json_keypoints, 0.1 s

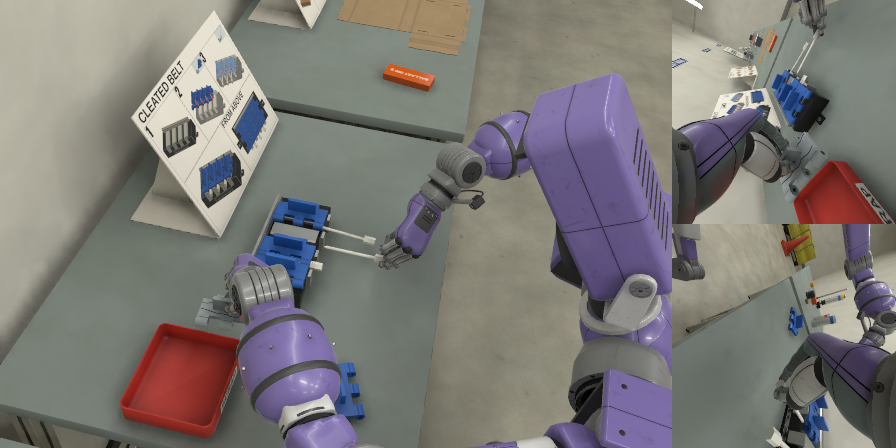R 460 -195 878, 57 6 -82, -11 99 0, 1, tips 15 35 124, 16 59 125, 7 44 65, -9 34 65. L 653 61 945, 50 5 -86, -10 99 0, 3, tips 15 -39 124, 23 -58 125, 6 -57 125, -10 -43 56. Base. Camera 322 687 1818, 19 -69 -70, -94 -33 7
{"right": {"points": [392.0, -202.3, 976.7, 461.6, -205.1, 878.4, 459.3, -184.2, 878.4], "thumb": [15.0, 35.4, 123.6], "index": [15.7, 59.1, 125.3], "middle": [6.7, 43.7, 65.1], "ring": [-9.0, 34.1, 65.4]}, "left": {"points": [592.7, 54.8, 1048.3, 651.7, 72.5, 944.6, 654.1, 49.4, 944.7], "thumb": [15.4, -39.4, 123.5], "index": [23.0, -58.1, 124.7], "middle": [6.2, -57.1, 124.8], "ring": [-9.9, -43.1, 55.6]}, "base": [0.0, 0.0, 0.000]}

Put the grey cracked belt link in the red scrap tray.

{"right": {"points": [392.0, -202.3, 977.0, 461.6, -204.6, 878.8, 459.4, -184.8, 878.8], "thumb": [20.3, 69.9, 105.1], "index": [23.4, 23.5, 104.5], "middle": [6.6, 43.6, 64.9], "ring": [-9.2, 34.9, 64.5]}, "left": {"points": [609.1, 96.5, 1032.4, 668.1, 112.8, 928.7, 670.2, 92.9, 928.6], "thumb": [15.5, -53.4, 118.5], "index": [22.0, -50.9, 122.5], "middle": [5.6, -50.0, 121.7], "ring": [-9.9, -43.1, 55.5]}}
